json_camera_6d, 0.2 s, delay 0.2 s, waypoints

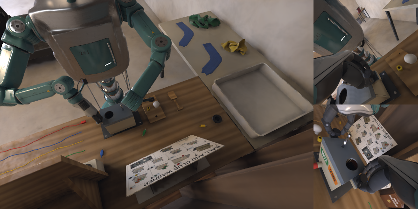R -315 67 766, -1 51 86, 74 58 -34, 25, tips 16 26 124, 24 67 125, 6 65 125. L -132 -1 807, 0 52 86, 46 76 -46, 26, tips 14 -26 124, 24 -67 125, 5 -67 125. Base. Camera 863, 0 -51 -86
{"right": {"position": [-0.315, 0.067, 0.766], "rotation": [0.676, -0.631, 0.382, 0.737, 0.583, -0.341], "gripper": 0.025, "thumb": [0.016, 0.026, 0.124], "index": [0.024, 0.067, 0.125], "middle": [0.006, 0.065, 0.125]}, "left": {"position": [-0.132, -0.001, 0.807], "rotation": [0.886, -0.398, 0.236, 0.463, 0.758, -0.460], "gripper": 0.026, "thumb": [0.014, -0.026, 0.124], "index": [0.024, -0.067, 0.125], "middle": [0.005, -0.067, 0.125]}, "base": [0.000, 0.000, 0.000]}

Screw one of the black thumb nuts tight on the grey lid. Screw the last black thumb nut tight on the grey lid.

{"right": {"position": [-0.314, 0.066, 0.766], "rotation": [0.268, -0.825, 0.497, 0.964, 0.233, -0.131], "gripper": 0.028, "thumb": [0.016, 0.025, 0.124], "index": [0.024, 0.070, 0.125], "middle": [0.006, 0.067, 0.125]}, "left": {"position": [-0.131, -0.001, 0.807], "rotation": [0.579, -0.699, 0.419, 0.815, 0.499, -0.295], "gripper": 0.029, "thumb": [0.014, -0.024, 0.124], "index": [0.024, -0.069, 0.125], "middle": [0.005, -0.070, 0.125]}, "base": [0.000, 0.000, 0.000]}
